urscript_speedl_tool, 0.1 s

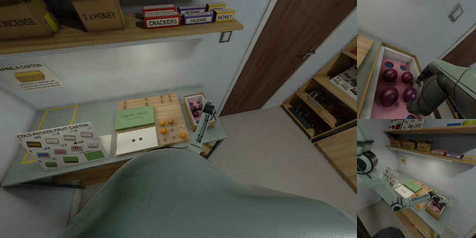R 213 783 586, 5 99 14, 33 -15 93, 38, tips 19 17 148, 19 95 150, 7 53 89, -13 48 80. Base. Head -12 57. Camera 890, 0 84 54, 100 0 0

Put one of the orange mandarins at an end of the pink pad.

speedl(in_tool([0.012, 0.001, -0.168, 0.03, 0.00, -0.08]), a=5)
rq_move(173)
set_thumb([0.000, 0.000, 0.000])
set_index([0.000, 0.000, 0.000])
set_middle([0.000, 0.000, 0.000])
set_ring([0.000, 0.000, 0.000])
set_base([0.000, 0.000, 0.00])
set_head([0.00, 0.00])
